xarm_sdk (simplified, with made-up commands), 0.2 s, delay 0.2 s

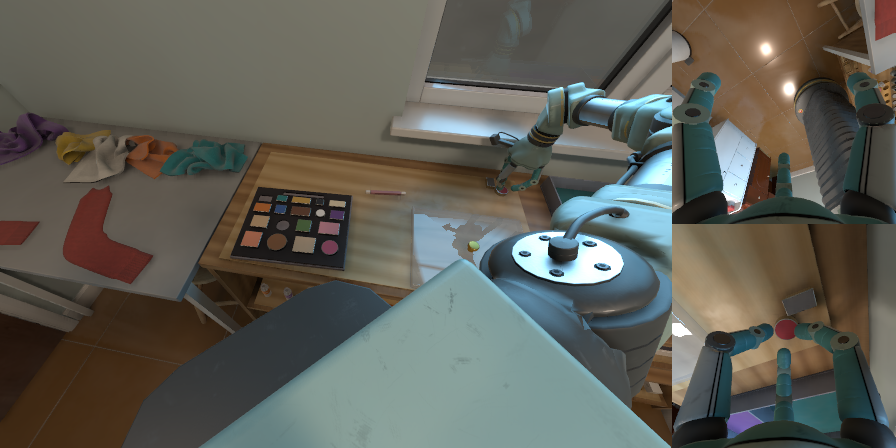R 255 -753 51, 0 0 -100, -13 -99 0, 29, tips 0 -23 146, 20 11 146, -20 11 147. L 425 509 343, -1 0 -100, 70 -71 0, 142, tips 0 82 147, 71 -41 147, -71 -41 147. Base. Head -34 54. Camera 84 -41 599, 48 -32 -81, -56 -83 0
right.set_servo_cartesian([255.4, -752.7, 51.1, 180.0, 0.0, -7.6])
right.set_gripper_position(174)
right.move_thumb(0.0, -22.6, 146.4)
right.move_index(19.7, 11.2, 146.3)
right.move_middle(-19.5, 11.2, 146.7)
left.set_servo_cartesian([425.3, 509.4, 343.0, -179.8, 0.3, 44.6])
left.set_gripper_position(850)
left.move_thumb(0.0, 82.0, 146.6)
left.move_index(71.1, -41.0, 146.5)
left.move_middle(-71.1, -41.0, 146.5)
base.move(0.0, 0.0, 0.0)
head.move(-33.8, 54.2)

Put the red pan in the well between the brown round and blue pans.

right.set_servo_cartesian([257.0, -755.1, 43.0, 180.0, 0.0, -7.6])
right.set_gripper_position(243)
right.move_thumb(0.0, -28.1, 146.4)
right.move_index(24.2, 13.7, 146.3)
right.move_middle(-24.0, 13.7, 146.7)
left.set_servo_cartesian([425.3, 509.3, 343.1, -179.9, 0.3, 44.6])
base.move(-0.1, -0.1, 0.0)
